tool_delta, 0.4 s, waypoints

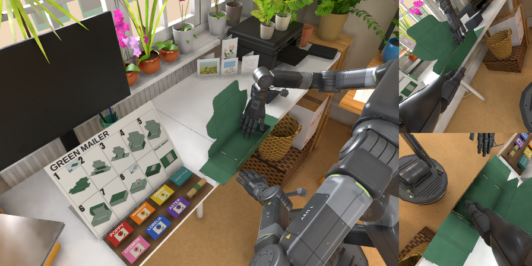R 266 818 944, 32 85 42, -52 53 -67, 29, tips 56 104 74, 27 143 97, 4 152 104, -18 145 97, -40 123 85. L 196 877 561, -3 99 13, 24 13 -96, 29, tips 56 -104 74, 27 -144 97, 4 -153 102, -18 -145 97, -40 -123 85. Base. Camera 1609, -1 69 72, 100 2 0

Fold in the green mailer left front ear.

R500501500499500500501t501500500i500500500m500503496r499500500l500501500 L513489503500500500499t500500500i500501501m500500500r500500500l500500500 B500500500
